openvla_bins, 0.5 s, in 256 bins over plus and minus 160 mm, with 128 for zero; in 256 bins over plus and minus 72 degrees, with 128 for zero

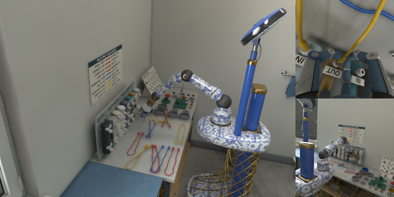R -64 157 2208, -52 70 49, -28 41 -87, 7, tips 0 -15 133, 9 7 131, -2 8 131. Base. Camera 1158, 2 -90 -43

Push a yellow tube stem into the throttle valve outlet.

113 126 129 124 133 128 35 128 128 128 128 128 128 128 128 128 128 128 128
